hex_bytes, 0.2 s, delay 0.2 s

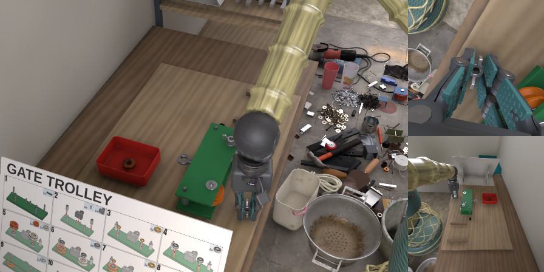R 104 842 602, 0 100 0, -100 0 8, 15. Camera 875, 1 72 70, 100 -1 0

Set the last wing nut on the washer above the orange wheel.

80A8027838028017E5FFB
